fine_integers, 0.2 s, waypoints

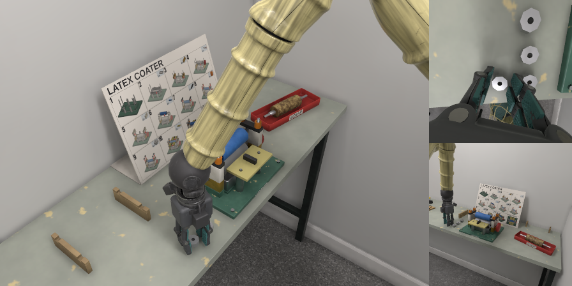R 691 -116 25, 0 0 -100, -60 -80 0, 38. Base. Camera 432 397 792, 29 -72 -63, -93 -37 0
69084,-11600,2538,29736,-10013,21,3770,0,0,0

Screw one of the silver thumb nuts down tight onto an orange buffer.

69119,-11394,2514,29728,-10028,1,3770,1,2,6
